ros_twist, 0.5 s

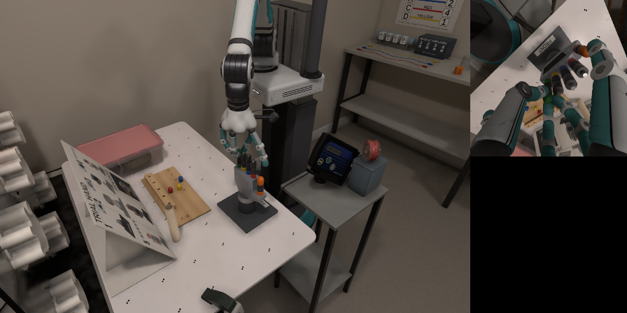R 404 432 232, 1 0 -100, 100 8 1, 10, tips 0 -13 146, 90 -29 145, 7 10 146, -8 11 146, -100 -33 140. Base. Camera 730 1063 743, -35 -72 -60, -89 46 -3

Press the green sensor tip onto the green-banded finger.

twist: {linear: {x: 0.001, y: -0.001, z: 0.016}, angular: {x: 0.00, y: 0.00, z: 0.00}}
gripper: {position: 0.020}
thumb: {thumb_x: 0.000, thumb_y: -0.045, thumb_z: 0.019}
index: {index_x: 0.008, index_y: -0.002, index_z: -0.003}
middle: {middle_x: 0.028, middle_y: 0.033, middle_z: 0.015}
ring: {ring_x: -0.029, ring_y: 0.037, ring_z: 0.018}
little: {little_x: -0.002, little_y: 0.000, little_z: -0.002}
cmd_vel: {linear: {x: 0.000, y: 0.000}, angular: {z: 0.000}}
